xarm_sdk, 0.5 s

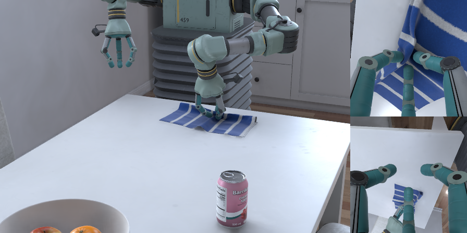R 447 -138 143, 25 16 -95, -85 51 -13, 45, tips 0 -31 147, 26 15 146, -26 15 147. L 487 224 27, -34 4 -94, 56 81 -17, 19, tips 0 17 146, 16 -9 146, -14 -8 146. Camera 2134 827 657, -86 -39 -34, -41 91 -1
right.set_servo_cartesian([446.6, -137.9, 143.4, -172.0, 15.4, -118.7])
right.set_gripper_position(269)
right.move_thumb(0.0, -30.6, 146.5)
right.move_index(26.3, 15.1, 146.3)
right.move_middle(-26.4, 15.2, 146.6)
left.set_servo_cartesian([486.5, 223.6, 27.2, -169.7, -17.5, 142.6])
left.set_gripper_position(112)
left.move_thumb(0.0, 17.4, 146.0)
left.move_index(16.1, -9.1, 145.6)
left.move_middle(-14.0, -8.3, 145.7)

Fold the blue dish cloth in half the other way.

right.set_servo_cartesian([446.5, -138.0, 143.4, -171.9, 15.4, -118.7])
right.set_gripper_position(268)
right.move_index(26.6, 15.5, 147.1)
right.move_middle(-26.5, 14.9, 146.5)
left.set_servo_cartesian([486.4, 223.6, 42.1, -169.7, -17.5, 142.5])
left.set_gripper_position(301)
left.move_thumb(0.0, 33.4, 147.2)
left.move_index(28.9, -16.6, 147.1)
left.move_middle(-29.1, -16.9, 146.9)
